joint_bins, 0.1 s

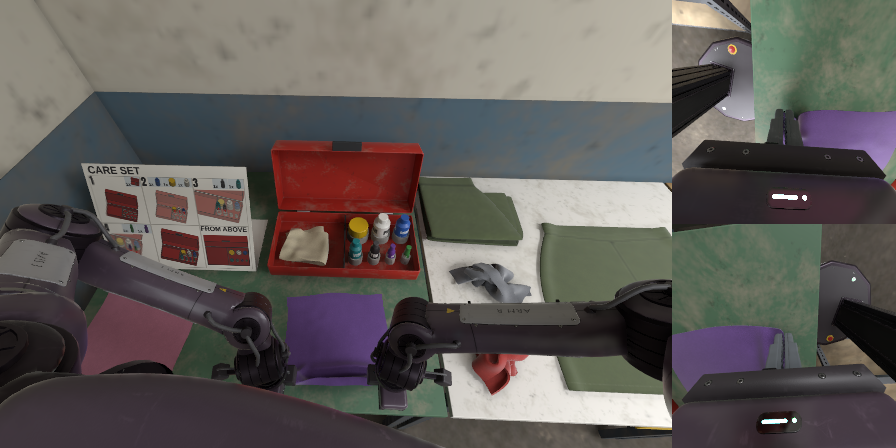R joints 67 18 -118 105 -61 -31 70, 277 -42 31, 2 0 -100, -97 -26 -2, 2. L joints 54 53 -113 122 -50 -46 72, 211 178 28, 2 0 -100, 97 26 2, 3. Torso joints 853. Base. Head 17 52. Camera 127 24 758, 59 18 -79, 30 -96 0

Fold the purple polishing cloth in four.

131 129 131 132 123 131 131 0 131 130 131 132 121 130 133 11 128 128 128 128 128 128
